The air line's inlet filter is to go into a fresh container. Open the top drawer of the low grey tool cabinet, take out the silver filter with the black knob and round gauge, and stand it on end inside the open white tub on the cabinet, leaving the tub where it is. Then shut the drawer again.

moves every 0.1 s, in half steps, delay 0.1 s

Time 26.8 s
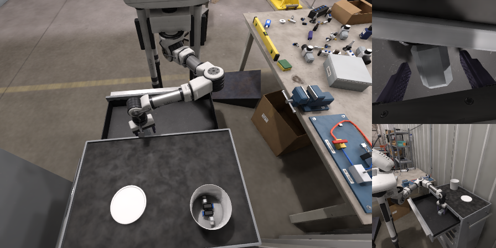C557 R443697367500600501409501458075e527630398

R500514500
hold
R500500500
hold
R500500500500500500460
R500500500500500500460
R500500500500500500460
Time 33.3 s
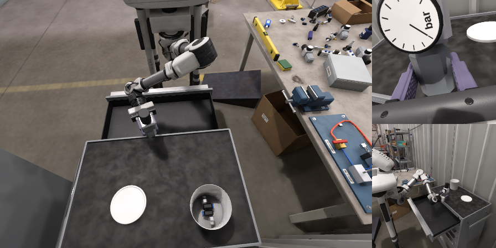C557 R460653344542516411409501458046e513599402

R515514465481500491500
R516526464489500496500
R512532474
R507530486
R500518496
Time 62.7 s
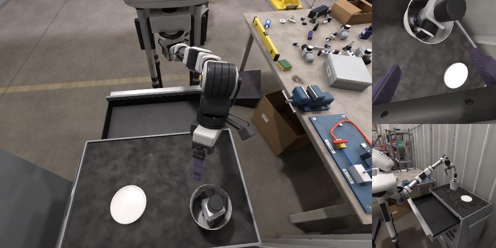C557 R510611294491590458462458417104e510604397

R507500486496472520500
R507500486495470518500
R505500487495470518500
R505500487496470520500
R507498486494470520500
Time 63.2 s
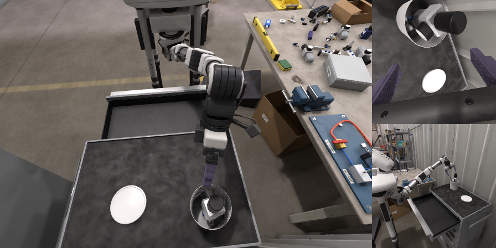C557 R511611291488587451493451413104e512606398

R507498486494472520500
R509498485496472520500e506514499
R507498486496472520500
R505500487496470520500
R508500488496470520500
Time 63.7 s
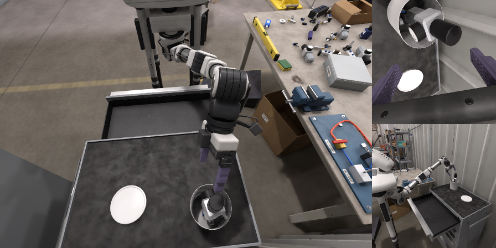C557 R513611287487582444526449418104e515608397

R508500488496470520500
R509500487496470520500
R509500487495472518500
R507498490496478515500
R503500492497484512500
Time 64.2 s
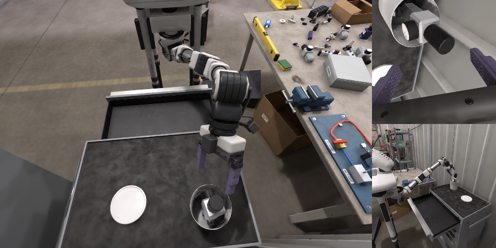C557 R515611284489578438554453431104e518611398

R503500497499490507500
hold
R500500500
hold
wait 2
R501502502498496505475
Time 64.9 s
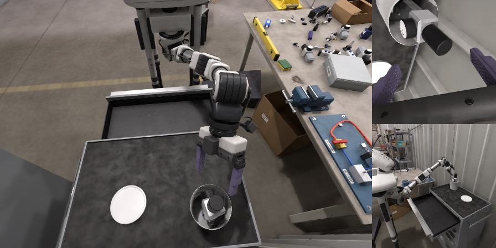C557 R515611283489577437561455434104e519612398

R503504501498492510500
R504508500497486517500
R500506500495482522500
R503508501494480525500
R502508499492480526500
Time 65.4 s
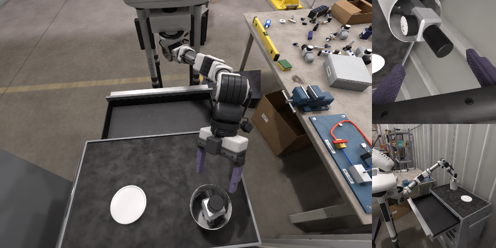C557 R516612283486573433573462443086e524615400

R502508499492480526500
R501506497493480523500
R503506497493480523500
R502508495494478525500
R503510492494478525500
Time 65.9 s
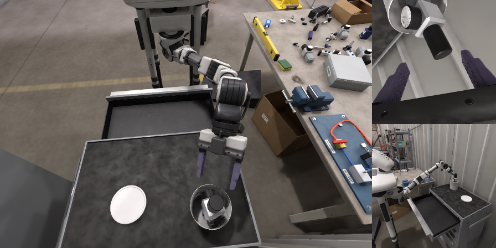C557 R516614283484565426589477461079e532623403

R501508493494480525500
R504508494494480525500e512530503
R503508492493480523500e509528500
R500514487495486518500e501528497
R500520480497490512500e495520494
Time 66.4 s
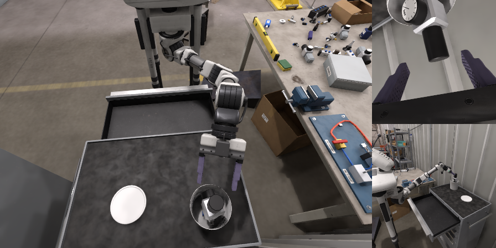C557 R517616281485557419598496479079e535630404

R498524472
R496528469
R496528467
R495526465
R495522465
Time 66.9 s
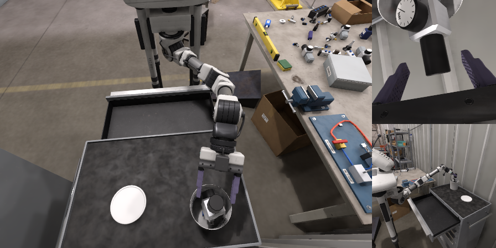C557 R516623273486556419598500482079e531633401

R496522467
R496518473
R495514480
R495506489
hold
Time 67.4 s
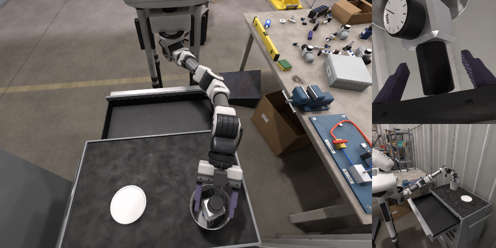C557 R515628266485556419598499482079e525632396

hold
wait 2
R503500501500500500475
R504500500500500500466
hold
R502500499
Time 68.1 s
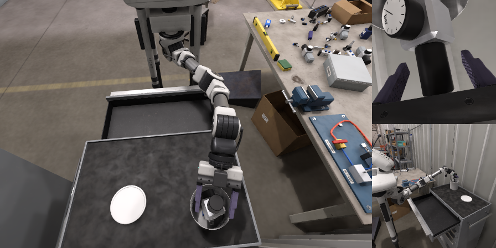C557 R515628266486556418598499482079e524632396

hold
hold
hold
R500500500500500500460
R500500500500500500460
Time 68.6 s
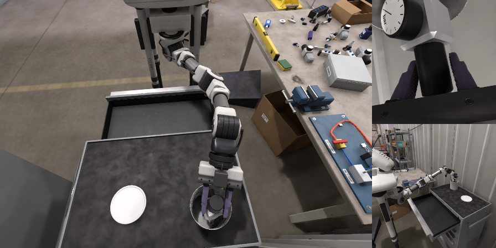C557 R516628266486556418598499482040e524632396

R500500500500500500490
R500500500500500500490
R500500500500500500490
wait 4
R500488500
R500474500
R501454502
R500442504
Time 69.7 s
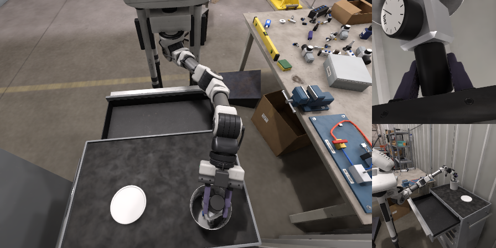C557 R516625266486556419598499482039e523630396

R501436506
R502438508
R502440510
R505442515
R512448521
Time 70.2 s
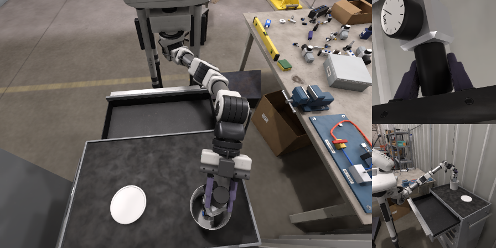C557 R516609268486556419598499482039e518619395

R520454528500498500500
R529466535503494501500
R535478537504488500500
R536488536509482500500
R536494534512478501500
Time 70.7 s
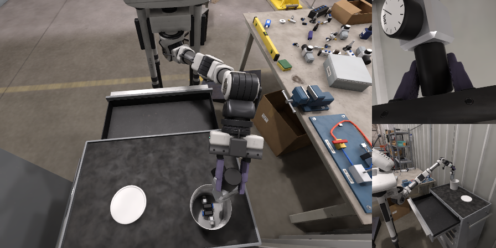C557 R523601276491558419599500488039e522614399

R536498534513478500500
R538502535513478500500
R538502535513476500500
R538504535512476503500
R538504535512476501500
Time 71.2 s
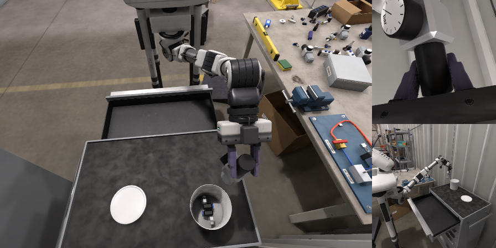C557 R533601284506567426600501509039e526611403

R540504534513478500500
R534500531512482501500
R526500523507486501500
R515500513504492500500
hold
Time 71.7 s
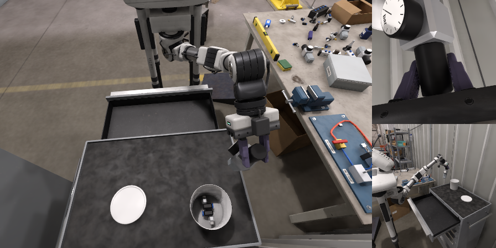C557 R541602292517574435597500526039e528609405

hold
hold
hold
hold
R497496503
hold
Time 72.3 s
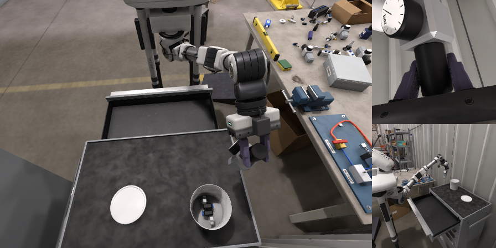C557 R541602292517574435597500526039e528608405

hold
R500498500
hold
R494498496500502500500
R484496490496508500500
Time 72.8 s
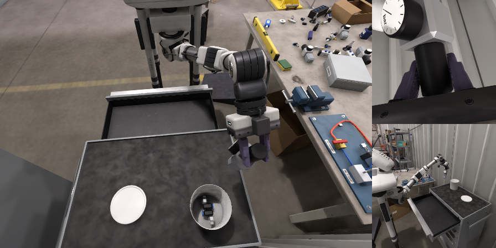C557 R541602292517574435597500526039e528608405

R472494478491514500500
R463492468488518499500
R455494464486520498500
R454494462486522498500e488520484
R454494462486524498500
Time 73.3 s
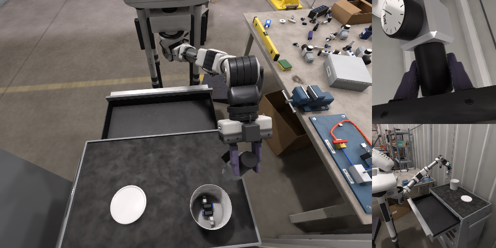C557 R532601284508567426599501512039e527610404

R454494462487524500500
R454496462486522498500
R457500460486520498500
R460508461489516501500
R465518463
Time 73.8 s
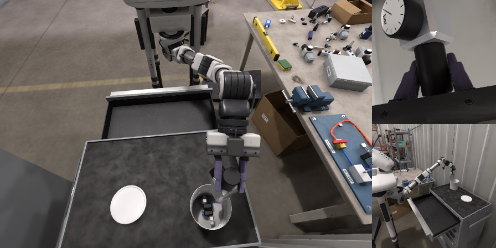C557 R521601274493557418600499491039e522614399

R471530470
R480542476499500498500
R491552484
R496558491
R497558497
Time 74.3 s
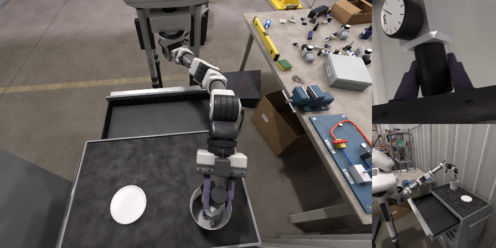C557 R515612267492556418599499489039e518619395

R498556501
R499550503
R501540502
R500522500
hold
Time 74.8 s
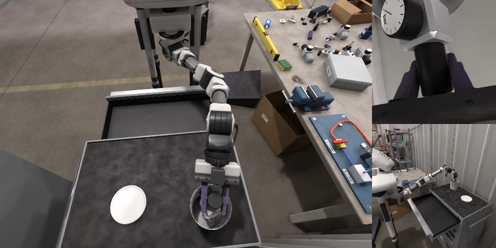C557 R515625266492556418599499489039e525630396

hold
hold
R501500502
R501502502
R501502502
R501502502
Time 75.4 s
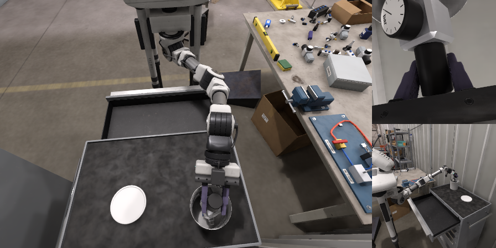C557 R515626267492556418599499489039e525630397

R503504503
hold
R501502502
hold
R499502503
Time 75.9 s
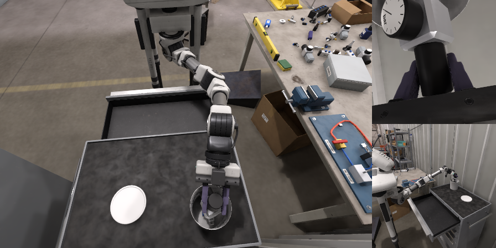C557 R515627267492556418599499489039e526631397

hold
R500500500
hold
R498500501
hold
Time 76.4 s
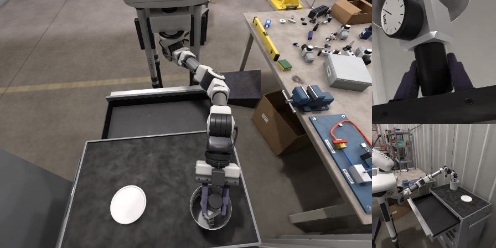C557 R515628267492556418599499489039e526632397

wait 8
R500502500500500500514
R500502500500500500506
hold
hold
hold
hold
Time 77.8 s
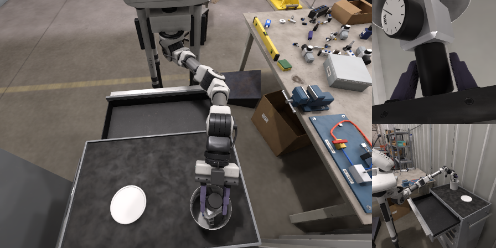C557 R515628267492556418599499489053e526632397

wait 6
R500500500500500500529
hold
hold
hold
hold
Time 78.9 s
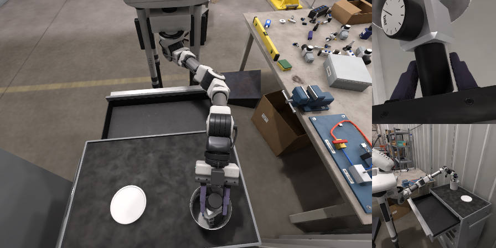C557 R515628267492556418599499489054e526632397

hold
hold
hold
R500494509
R499484527
R496472553
